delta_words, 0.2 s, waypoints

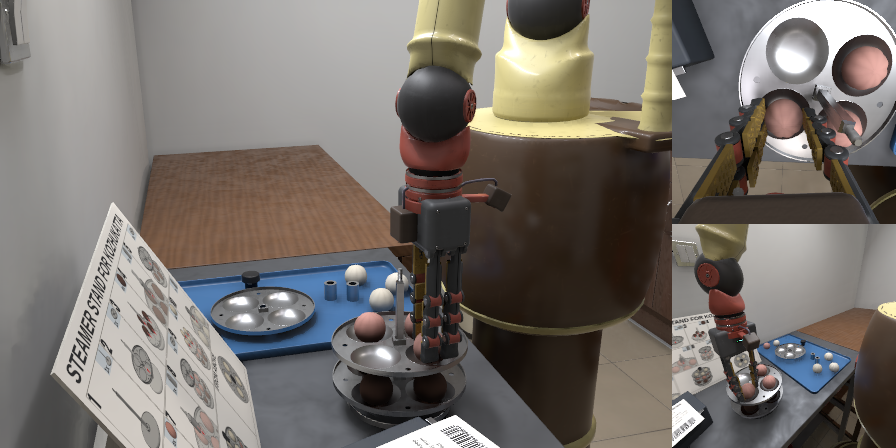R 106 378 716, 0 100 0, -31 0 95, 38. Camera 490, -1 31 95, 100 2 0

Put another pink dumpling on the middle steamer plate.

R down 2 tipaway 0 close 4
